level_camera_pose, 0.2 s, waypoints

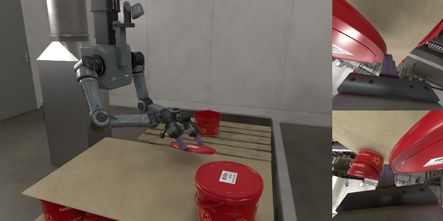R 94 587 1248, 50 67 -56, 47 34 82, 0. L 222 677 1480, 52 67 -53, 45 31 84, 0. Base. Camera 1412, 0 29 96, 100 0 0
R524647562550567444547534582000 L556669620552567447545531584000 B500500500

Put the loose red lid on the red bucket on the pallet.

R524647563551567445546533583000 L555669619551567446545532583000 B500501500
